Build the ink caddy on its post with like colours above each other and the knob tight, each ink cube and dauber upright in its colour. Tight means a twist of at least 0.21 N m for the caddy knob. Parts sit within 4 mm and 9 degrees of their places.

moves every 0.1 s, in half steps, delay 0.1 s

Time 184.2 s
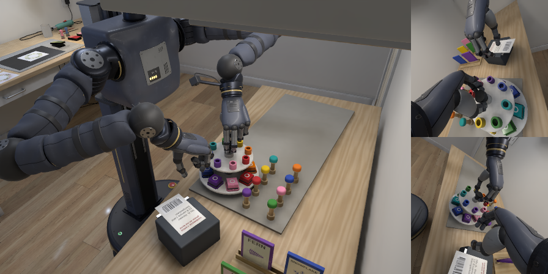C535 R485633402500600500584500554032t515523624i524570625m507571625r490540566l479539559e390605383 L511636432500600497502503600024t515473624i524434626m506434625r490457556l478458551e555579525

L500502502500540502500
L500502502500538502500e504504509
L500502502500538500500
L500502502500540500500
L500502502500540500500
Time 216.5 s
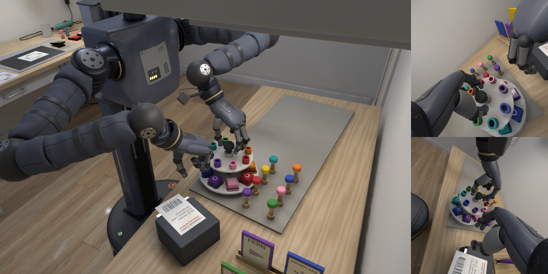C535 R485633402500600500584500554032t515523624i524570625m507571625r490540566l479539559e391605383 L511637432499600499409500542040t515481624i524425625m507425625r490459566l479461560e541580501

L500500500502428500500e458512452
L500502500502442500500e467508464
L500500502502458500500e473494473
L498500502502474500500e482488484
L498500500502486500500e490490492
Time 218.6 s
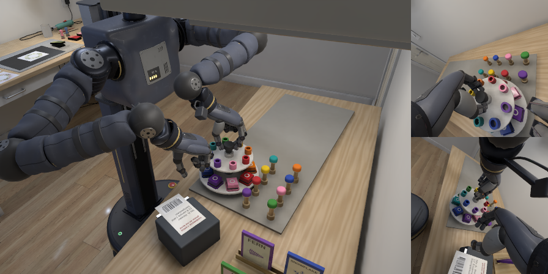C535 R485633402500600500584500554032t515523624i524570625m507571625r490540566l479539559e391605383 L511637432500600500401500485025t515474624i524434625m506435625r490460564l479461558e533580492

Lt501487497i499508498r500500497
Lt501486497r500500497l500500498
Lt501485496r500500497l500500498
Ll500500498
L500500500500502500500t501484496i498508498r500499497l500499498
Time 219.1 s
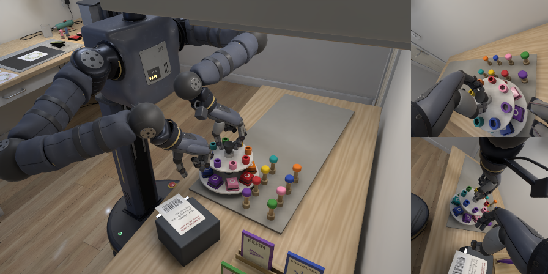C535 R485633402500600500584500554032t515523624i524570625m507571625r490540566l479539559e391605383 L511637432500600500401500485024t515475624i524435625m506435625r490460559l479460554e533580492

L500500502500506500500l500499498
L500500502500516500500
L500500500500526500500i499509497m500507497r500499499l500499499
L500500500500536502500t501483495
L500500500500544500500m500508497r499499499
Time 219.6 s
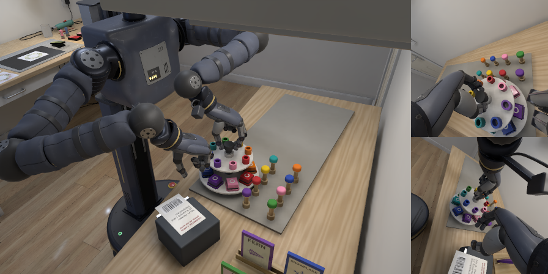C535 R485633402500600500584500554032t515523624i524570625m507571625r490540566l479539559e391605383 L511637432500600500400500499024t515475624i524435625m506436625r490458557l478458551e536579494

L500500500498550500500t501482495r499499499
L498500500498556500500i498509497e529484536
L498500500500558500500i498510497
L500500500500558500500t501481495
L500500500500556502500
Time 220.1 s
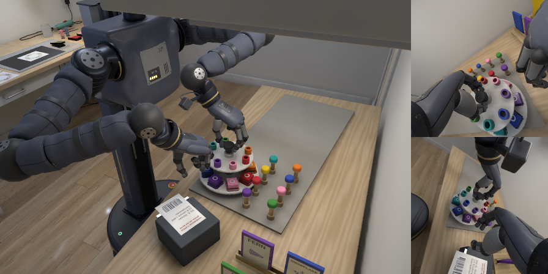C535 R485633403500600500584500554032t515523624i524570625m507571625r490540566l479539559e391605383 L511637432501600500412500547024t515474624i523434625m506436625r490457556l478458551e543576504

L498500500500556500500
L498500500500558500500e526498543
L500500500500558500500e527498547
L500500500500558502500e525502546
L498500502500558502500e522506544
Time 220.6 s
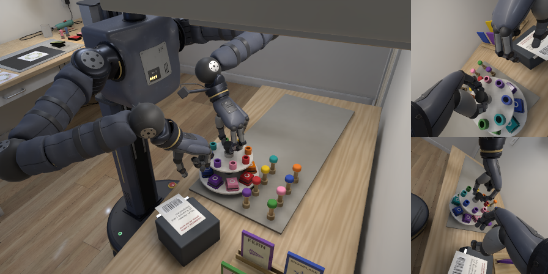C535 R485633403500600500584500554032t515523624i524570625m507571625r490540566l479539559e391605383 L511637432501600500447500585024t515474624i523434625m506435625r490457556l478458551e550576515

L500500502498558500500e520508541
L500500502498556500500t500482495
L500500502500556500500
L500500500500558500500
L500500500500558502500
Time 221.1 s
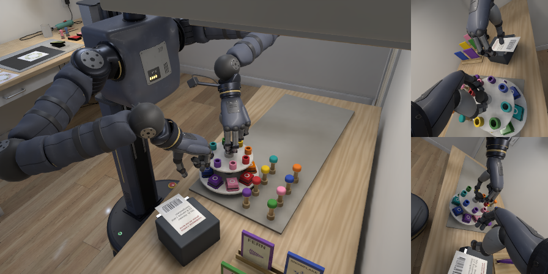C535 R485633402500600500584500554032t515523624i524570625m507571625r490540566l479539559e391605383 L511637431501600500498500600024t515474624i523434625m506435625r490457556l478458551e554578524

L500500502500558502500
L500500502500558500500
L498500502500558500500
L498500502500558500500
L500500502500558500500
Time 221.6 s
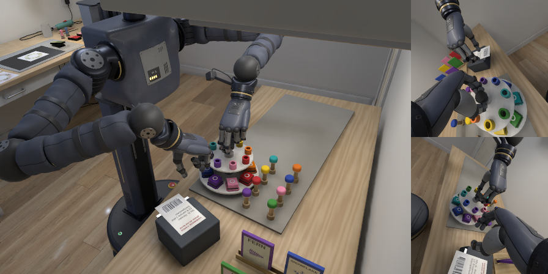C535 R485633402500600500584500554032t515523624i524570625m507571625r490540566l479539559e391605383 L511637431500600500549500587024t514474624i523434625m506435625r490457556l478458551e555585524

L501502504500558500500
L501502504500558498500
L501502504500556498500e487518468
L501502504500554500500e484512465
L503502503502548500500
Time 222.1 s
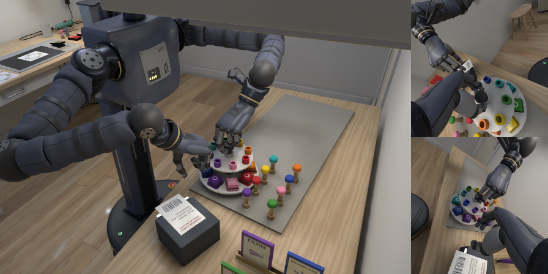C535 R485633402500600500584500554032t515523624i524570625m507571625r490540566l479539559e391605383 L511637432500600499586501552024t514473624i523434625m506435625r490457556l478458551e552592517

L501502504502540500500
L500500502500528498500
L500500502500518498500
L500500502500510500500
hold
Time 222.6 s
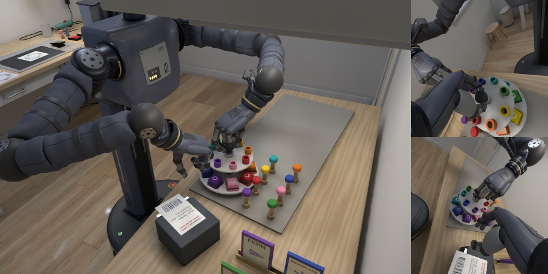C535 R485633402500600500584500554032t515523624i524570625m507571625r490540566l479539559e391605383 L511637432500600499597501526024t513474624i523435625m506435625r490457556l478458551e549593512

hold
Lt502487497i499507498m500506498
Lt500496499i500502499m500502499
Lt500501500i500499500m500499500
Lt500502500i500498500m500498500
Lt500503500i500497500m500497500
Lt500504500i500496500m500495500r500500501
Lt501505500i500494500m500492500r500503503l500500503
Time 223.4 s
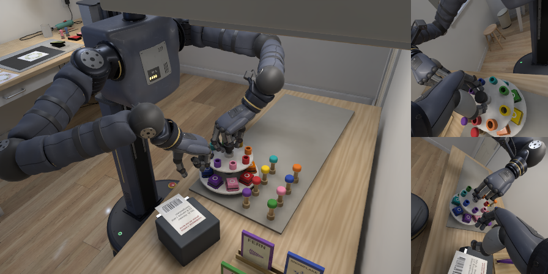C535 R485633403500600500584500554032t515523624i524570625m507571625r490540566l479539559e391605383 L511637432499600500597501525032t513477624i524431625m506431625r490457556l478458551e549594512

Lm500494500r500502506l501502505
Lt502502500m500497500r500501504l501503504
Lr500500503l501502504
L500500500r500500502l500501504
Ll500500503
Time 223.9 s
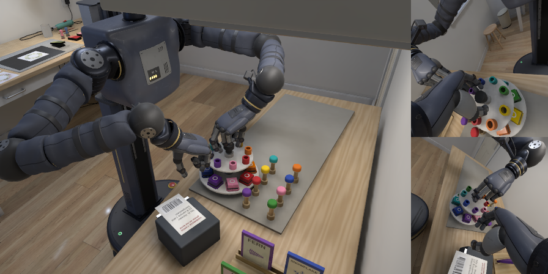C535 R485633402500600500584500554032t515523624i524570625m507571625r490540566l479539559e391605383 L511637432499600500597501525040t515481624i524426625m506425625r490460562l479461558e549593512

L500500500500498498500r500500502
L500500500500492498500r500500502
L500500500500484500500r500500502
L500500500500472502500r500500502
L502500500500456500500e518486533
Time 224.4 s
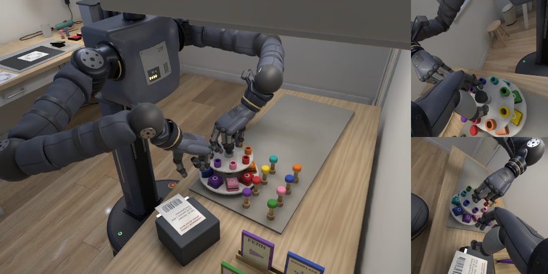C535 R485633402500600500584500554032t515523624i524570625m507571625r490540566l479539559e390605383 L511637432500600500593500536040t515481624i524426625m506425625r490460565l479461559e550593514

L500500502500440500500e522476542
L500498502500430500500e523468546
L498498502500424500500
L498500500500422500500
L498500500498422500500
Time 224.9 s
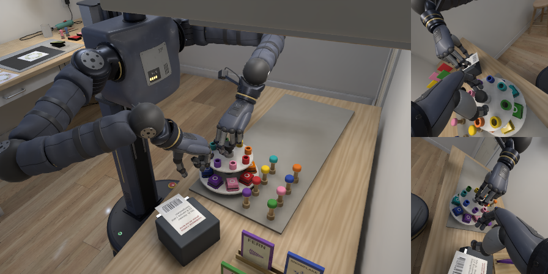C535 R485633403500600500584500554032t515523624i524570625m507571625r490540566l479539559e391605383 L511637432501600500553499585040t515481624i524426625m506425625r490460566l479461559e555584524

L500500500498422500500e500458508
L500498500500422502500e495472495
L500498500500420502500e492482481
L500500500500416500500e487486468
L500500498500412498500e479486452
